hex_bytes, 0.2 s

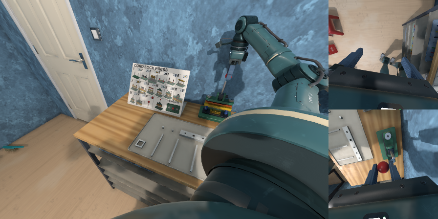R 324 239 579, 0 100 -1, 38 0 92, 31. L -448 280 -38, -14 98 11, 62 0 79, 110. Base. Head -42 38. Camera 1357, 0 62 79, 100 0 0

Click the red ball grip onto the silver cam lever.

8078D47A6800800800FFF800800800800800800011800800800800800
